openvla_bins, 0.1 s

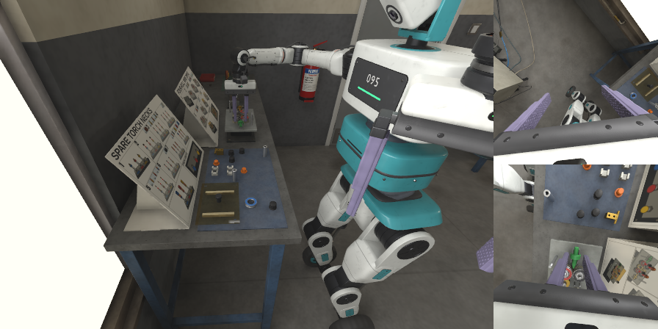R -29 -213 1020, -1 81 59, -100 3 -5, 36. L 204 76 269, -1 81 59, -84 -33 44, 128. Base. Camera 542, 1 -81 -59

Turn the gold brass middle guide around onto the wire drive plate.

126 127 124 128 121 123 71 128 128 128 128 128 128 255 128 128 128
